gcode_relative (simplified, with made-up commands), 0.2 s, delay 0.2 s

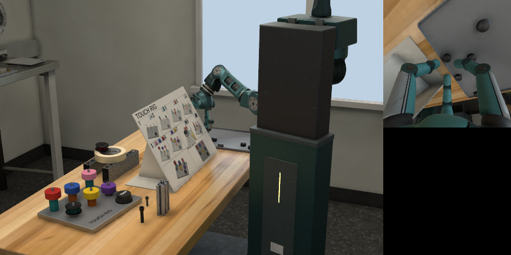R 159 573 70, -9 -3 -100, 73 -69 -5, 33, tips 0 -25 152, 21 12 152, -21 12 152. Base. Camera -1524 -781 780, 73 61 -31, 64 -77 -1

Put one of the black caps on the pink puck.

G91 G1 X-0.2 Y0.3 Z-13.5 A0.0 B0.0 C0.0 S32.3
M100 (thumb) 0.0 1.0 0.0
M100 (index) -1.1 -0.7 0.0
M100 (middle) 1.2 -0.5 -0.1
